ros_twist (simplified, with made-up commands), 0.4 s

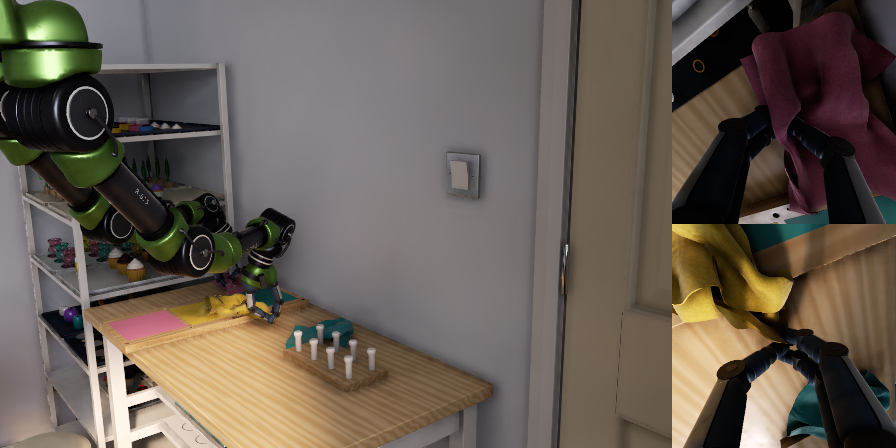R 607 67 806, 24 3 -97, 93 -28 22, 0, tips 0 -3 144, 12 4 147, -12 -2 145. L 683 441 800, 0 16 -99, 82 -57 -10, 0, tips 0 7 145, 12 -3 146, -12 -3 146. Base. Camera -204 -1303 1383, 59 78 -21, 80 -60 -3

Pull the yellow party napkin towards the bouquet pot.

right_twist: {linear: {x: 0.000, y: -0.006, z: -0.001}, angular: {x: 0.00, y: 0.00, z: 0.00}}
right_gripper: {position: 0.000}
right_thumb: {thumb_x: 0.000, thumb_y: 0.000, thumb_z: 0.000}
right_index: {index_x: 0.000, index_y: 0.000, index_z: 0.000}
right_middle: {middle_x: 0.000, middle_y: 0.000, middle_z: 0.000}
left_twist: {linear: {x: 0.000, y: 0.000, z: 0.000}, angular: {x: 0.00, y: 0.00, z: 0.00}}
left_gripper: {position: 0.000}
left_thumb: {thumb_x: 0.000, thumb_y: 0.000, thumb_z: 0.000}
left_index: {index_x: 0.000, index_y: 0.000, index_z: 0.000}
left_middle: {middle_x: 0.000, middle_y: 0.000, middle_z: 0.000}
cmd_vel: {linear: {x: 0.000, y: 0.000}, angular: {z: 0.000}}
